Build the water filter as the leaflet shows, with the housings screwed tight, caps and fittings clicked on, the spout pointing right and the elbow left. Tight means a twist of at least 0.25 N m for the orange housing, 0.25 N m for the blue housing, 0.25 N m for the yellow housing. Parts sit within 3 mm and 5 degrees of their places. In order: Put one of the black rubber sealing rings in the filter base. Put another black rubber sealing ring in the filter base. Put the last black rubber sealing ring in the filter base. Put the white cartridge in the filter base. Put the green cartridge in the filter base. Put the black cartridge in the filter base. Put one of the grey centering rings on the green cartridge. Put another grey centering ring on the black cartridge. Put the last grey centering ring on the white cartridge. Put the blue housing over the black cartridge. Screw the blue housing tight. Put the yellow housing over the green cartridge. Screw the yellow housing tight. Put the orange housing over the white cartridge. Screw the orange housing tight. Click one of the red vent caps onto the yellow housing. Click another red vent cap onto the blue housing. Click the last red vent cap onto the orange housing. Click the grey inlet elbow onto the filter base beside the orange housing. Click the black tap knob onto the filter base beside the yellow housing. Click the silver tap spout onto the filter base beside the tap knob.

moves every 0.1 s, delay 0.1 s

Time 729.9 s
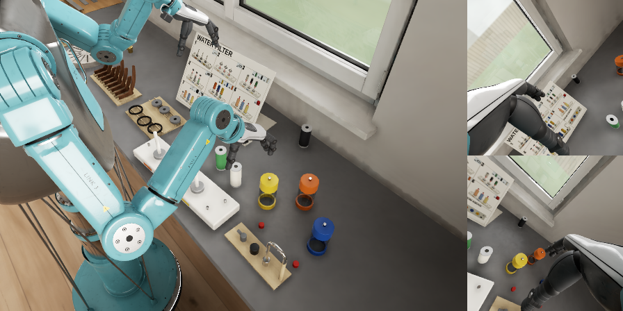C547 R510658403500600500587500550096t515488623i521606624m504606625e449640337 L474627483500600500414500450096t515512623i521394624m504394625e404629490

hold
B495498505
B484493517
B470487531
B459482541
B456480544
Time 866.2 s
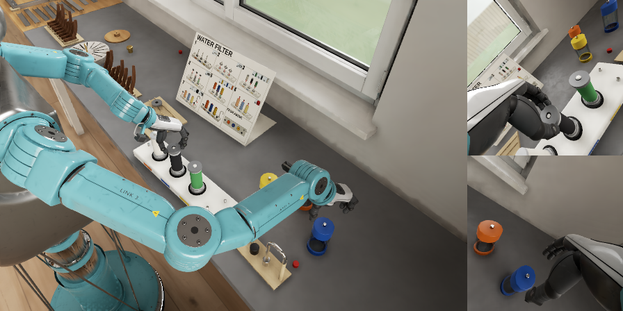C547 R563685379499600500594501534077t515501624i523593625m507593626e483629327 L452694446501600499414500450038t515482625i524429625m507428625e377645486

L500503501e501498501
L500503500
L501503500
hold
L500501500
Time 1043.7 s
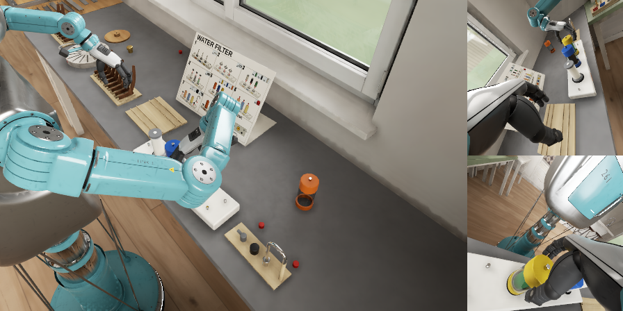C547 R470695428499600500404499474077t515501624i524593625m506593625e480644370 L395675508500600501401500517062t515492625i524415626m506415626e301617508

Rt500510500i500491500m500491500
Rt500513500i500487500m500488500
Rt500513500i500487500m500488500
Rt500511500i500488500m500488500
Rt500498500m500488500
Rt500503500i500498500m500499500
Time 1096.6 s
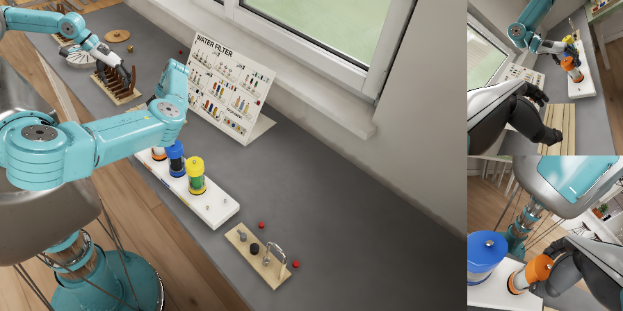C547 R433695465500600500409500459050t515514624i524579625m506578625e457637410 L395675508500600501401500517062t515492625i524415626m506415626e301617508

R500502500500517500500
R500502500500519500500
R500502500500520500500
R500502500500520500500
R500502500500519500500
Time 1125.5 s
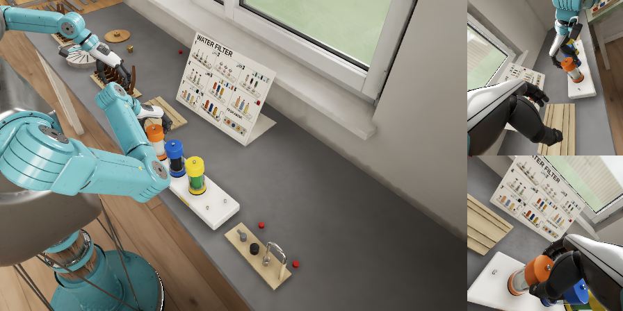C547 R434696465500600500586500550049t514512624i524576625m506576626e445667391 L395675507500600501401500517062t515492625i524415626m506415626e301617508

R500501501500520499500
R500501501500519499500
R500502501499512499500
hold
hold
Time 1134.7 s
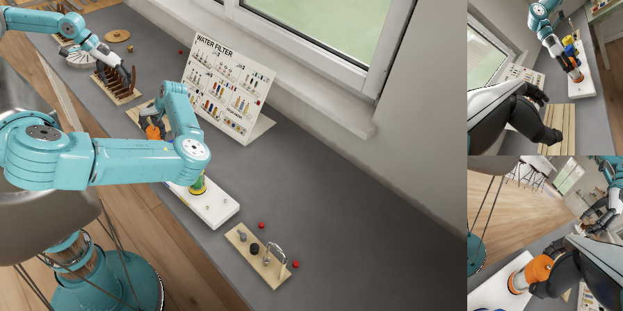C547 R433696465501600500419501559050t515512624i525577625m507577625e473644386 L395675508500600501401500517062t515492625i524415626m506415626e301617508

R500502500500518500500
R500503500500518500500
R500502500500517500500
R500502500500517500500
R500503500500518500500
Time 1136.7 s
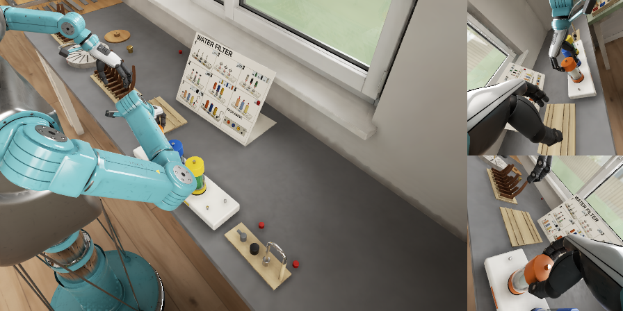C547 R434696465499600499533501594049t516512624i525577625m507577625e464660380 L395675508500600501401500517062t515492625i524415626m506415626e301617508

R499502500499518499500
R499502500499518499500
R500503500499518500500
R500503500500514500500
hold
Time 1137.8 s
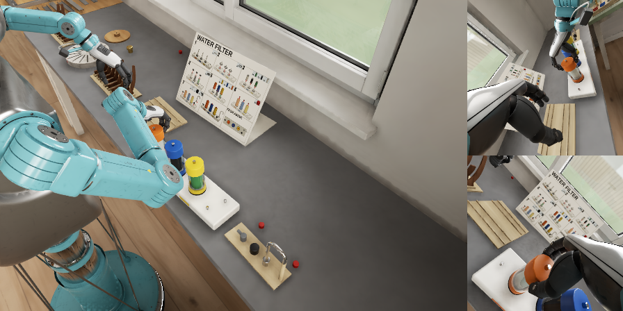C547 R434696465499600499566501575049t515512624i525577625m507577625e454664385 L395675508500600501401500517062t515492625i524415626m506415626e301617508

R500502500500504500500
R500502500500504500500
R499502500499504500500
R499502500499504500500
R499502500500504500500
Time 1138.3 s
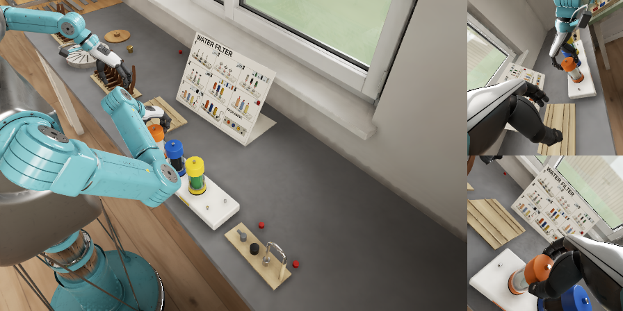C547 R434696465499600500571501570049t516512624i525577625m507577625e453665386 L395675508500600501401500517062t515492625i524415626m506415626e301617508

R499502500500504499500
R499502500499504500500
R499502500499504500500
R499502500500504500500
R500502500500504500500
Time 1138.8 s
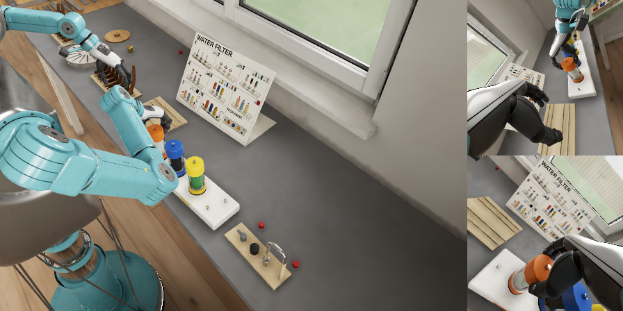C547 R434696465499600500576501565049t515512624i525577625m507577625e451666387 L395675508500600501401500517062t515492625i524415626m506415626e301617508

R500502500499504500500
R499502500499504499500
R499502500500504499500
R499502500500504500500
R500502500499504500500
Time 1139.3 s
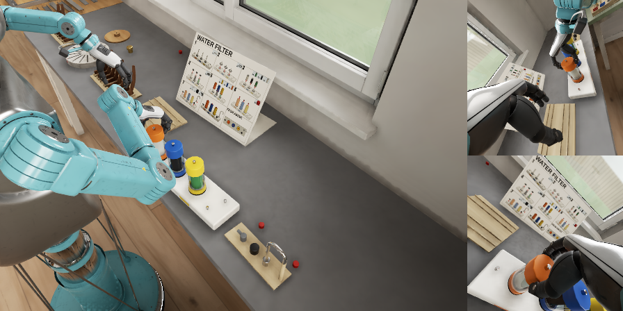C547 R434696465499600500581500559049t515512624i525577625m507577625e449666388 L395675508500600501401500517062t515492625i524415626m506415626e301617508

R500502500499504500500
R499502500500504500500
R499502500500505500500
R499502500499504500500
R500502500499504499500
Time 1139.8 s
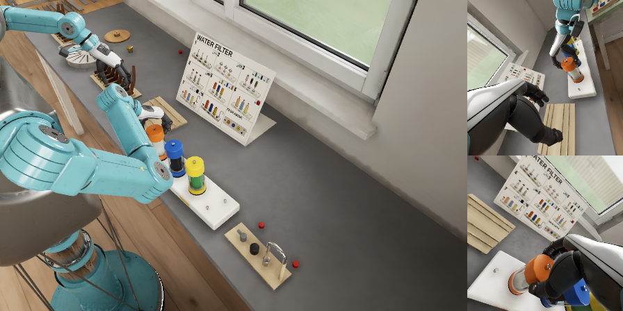C547 R434696465499600500585501553049t515512624i525577625m507577625e447666389 L395675508500600501401500517062t515492625i524415626m506415626e301617508

R500502500500504499500
R500502500500504500500
R500502500499505500500e498499504
R499502500499505500500
R499502500499504500500
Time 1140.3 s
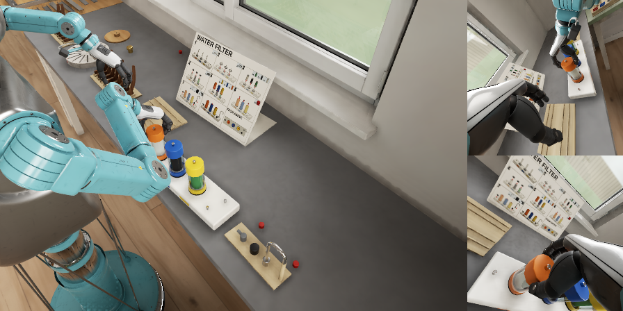C547 R434696465499600500589501546049t515512624i525577625m507577625e446666391 L395675508500600501401500517062t515492625i524415626m506415626e301617508

R500502500500504500500
R500502500500504500500t505529494i497487498
R500502500499505499500
R500502500499505499500
R500502500500504500500
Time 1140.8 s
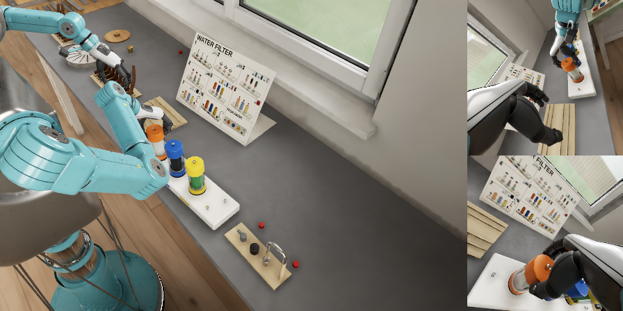C547 R434696465499600500592501540049t514512624i524577625m507577625e444666392 L395675508500600501401500517062t515492625i524415626m506415626e301617508

R500502500500504500500
R500502500499505500500
R500502500499504500500
Rt507528494
R500502499500502500500e501498502
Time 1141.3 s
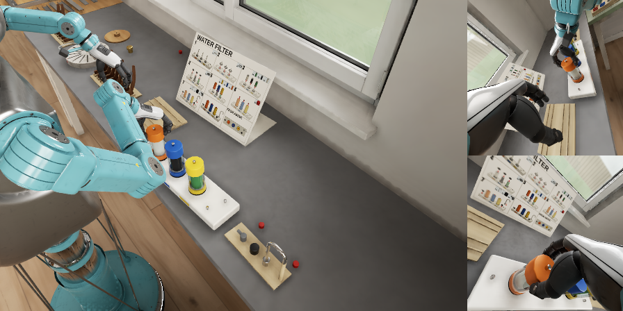C547 R434696465499600500594501533049t514512624i524577625m507577625e442666393 L395675508500600501401500517062t515492625i524415626m506415626e301617508

hold
R500502500499502500500
R500502500499502500500
R500502500499502500500e500498502
R499502500499502500500
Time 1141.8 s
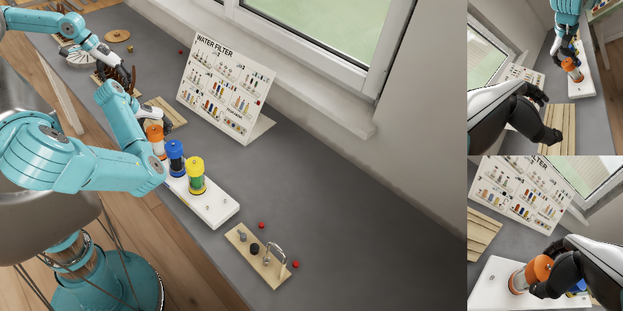C547 R434696465499600500595501531049t514512624i524577625m507577625e443666394 L395675508500600501401500517062t515492625i524415626m506415626e301617508

R499502500499502500500
R500502500500503500500e501499502
hold
R499502500499502500500
R499502500499502500500
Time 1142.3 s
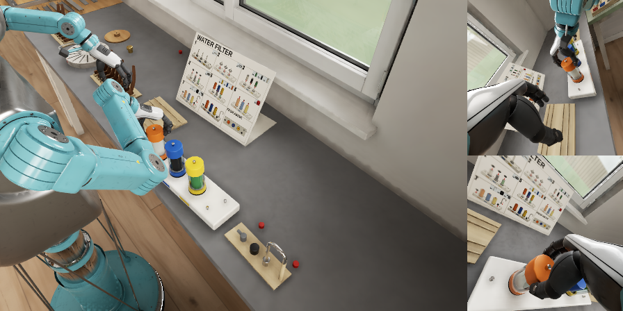C547 R434696465499600501596500529049t514512624i524577625m507577625e443665394 L395675508500600501401500517062t515492625i524415626m506415626e301617508

R499502500500502500500t508529494e492504499
R499502500500502500500e488506498
R499502500499502500500e487506499
R499502500499503500500e488506499
Re488506499
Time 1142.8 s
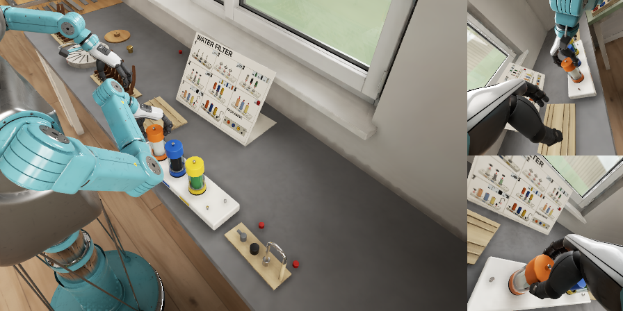C547 R434696465500600501596500527049t514513624i524577625m507577625e440667394 L395675508500600501401500517062t515492625i524415626m506415626e301617508

R500502499499502500500
R500502499499502500500
R500502500499503500500e492502500
hold
R499502499500503500500
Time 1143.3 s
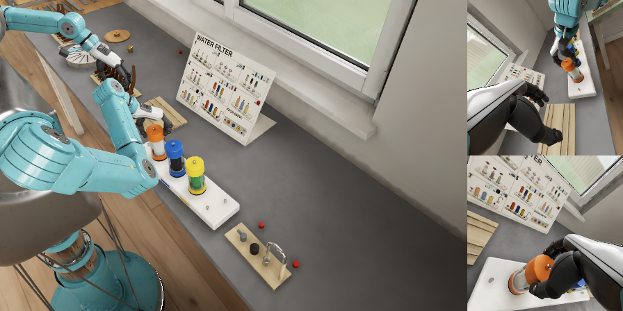C547 R434696465500600500597500525049t514513624i524577625m507577625e436668394 L395675508500600501401500517062t515492625i524415626m506415626e301617508

Re493503500
R499502500499503500500
Re492502501
R500502500499502500500t509529494m499486496
R500500500500500500500
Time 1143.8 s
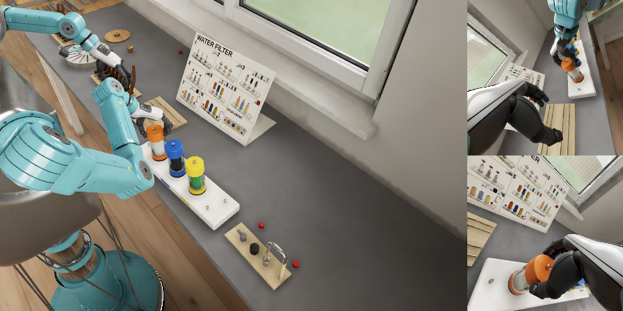C547 R434696465500600500598500522049t514513624i524577625m507577625e434669394 L395675508500600501401500517062t515492625i524415626m506415626e301617508

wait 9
Rt509527495
Rt505513499i499494500m499493499
Rt500499500i500501500m500500501
Rm500501500
Rt500499500i500502500m500502500
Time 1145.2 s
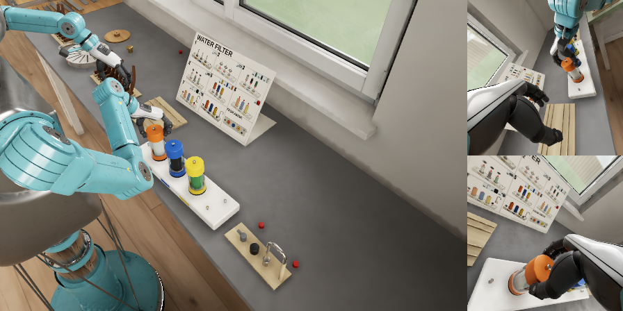C547 R434696465500600500597500523051t514511624i524578625m506578626e434669393 L395675508500600501401500517062t515492625i524415626m506415626e301617508

Rt500499500i500502500m500502499
Rt501497500i500503500m500503500
Rt501493500i500508500m500508500
Rt501490500i500513500m500513500
hold
Rt500496500
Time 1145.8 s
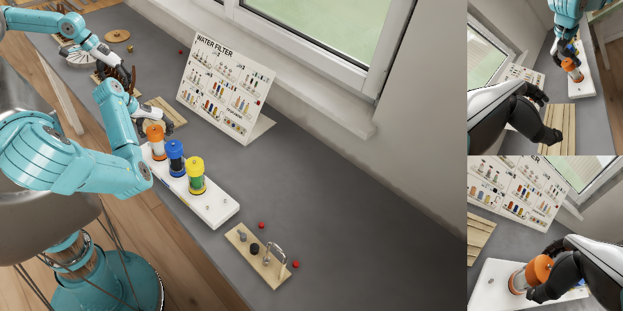C547 R434696465500600500598500522073t515502624i524590626m507590625e433669393 L395675508500600501401500517062t515492625i524415626m506415626e301617508

hold
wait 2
R500496500500496500500t500501500m500499500e510497500
R500492500500491500500e519493500
R501488500500487500500e525491499
R500486500500485500500e526490499
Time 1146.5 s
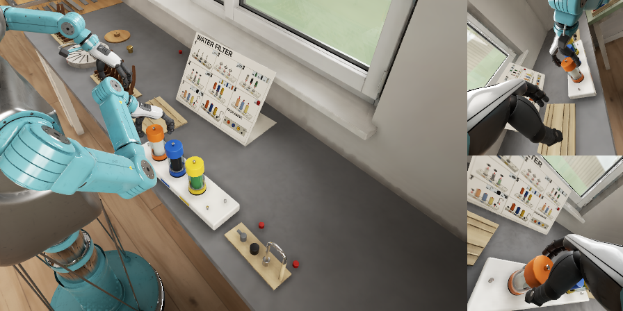C547 R434695465500600500596500528078t515500624i524593625m507593625e437668393 L395675508500600501401500517062t515492625i524415626m506415626e301617508

R500485500499483500500
R500485500499483500500
R500485500500483500500
R500484500500483500500
R502484500500483500500
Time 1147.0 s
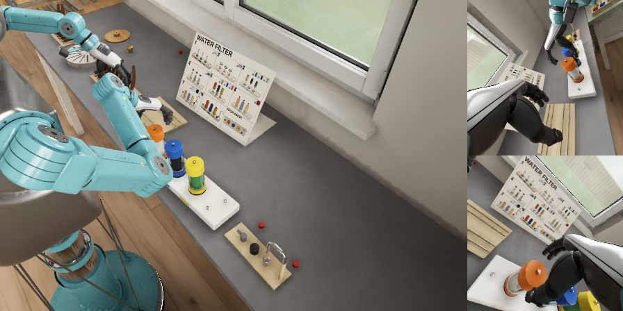C547 R434687465501600500583500555077t515501624i524593625m507593625e448664392 L395675508500600501401500517062t515492625i524415626m506415626e301617508

R505485498500484500500
R514486492500485501500
R524487486499486501500e529492478
R535491481500489500500
R542494478500493500500
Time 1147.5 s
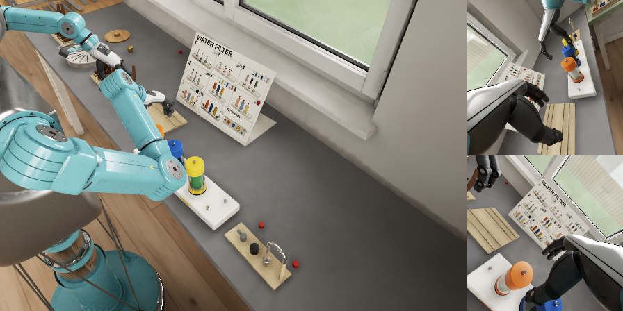C547 R439679462500600500564500577077t515501624i524593625m507593625e458661386 L395675508500600500401500517062t515492625i524415626m506415626e301617508

R544496476500495500500
R544496475500496500500
R544498473500496500500
R544499472500497500500e520486456
R543501471500497500500e514488456
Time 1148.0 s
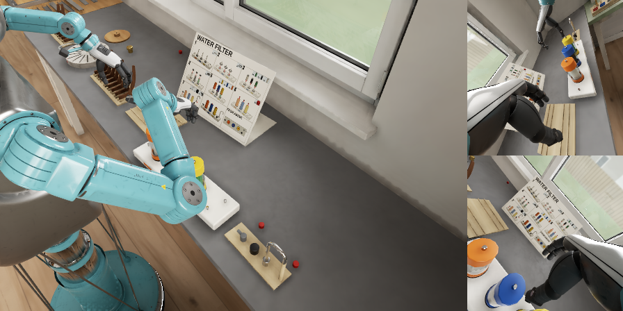C547 R462677449500600500556500583077t515501624i524593625m507593625e472657365 L395675508500600500401500517062t515492625i524415626m506415626e301617508

R542503469
R540505467499498500500
R539505466
R538506466500499500500
R537508465
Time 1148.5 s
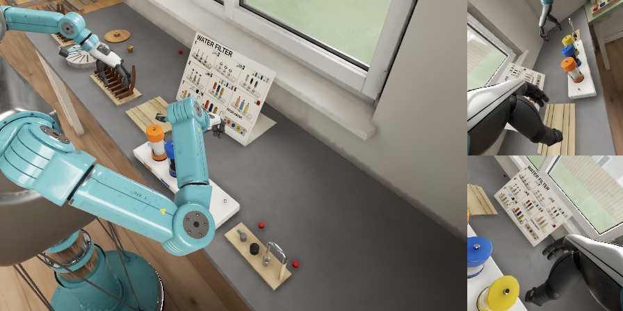C547 R482678435500600500552500585077t515501624i524593625m507593625e477649342 L395675508500600500401500517062t515492625i524415626m506415626e301617508

R538509465500499500500
R538510465
R537511465
R535512465500499500500
R534518467
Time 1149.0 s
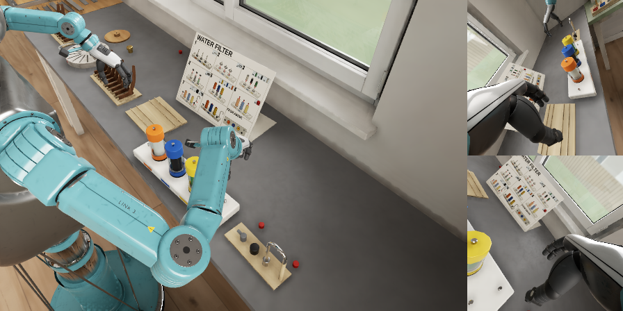C547 R504683414500600500551500586077t515501624i524593625m507593625e477639322 L395675508500600500401500517062t515492625i524415626m506415626e301617508

R532526470
R526535476
R519541481
R513541487
R509537491
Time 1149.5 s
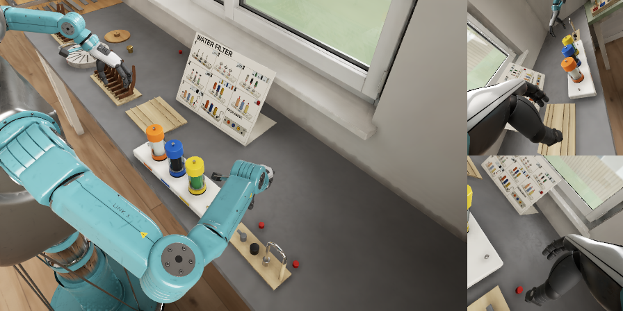C547 R519698400500600500550500587077t515501624i524593625m507593625e474636316 L395675508500600501401500517062t515492625i524415626m506415626e301617508

R506529495
R504521497
R502511498
R501504499
hold
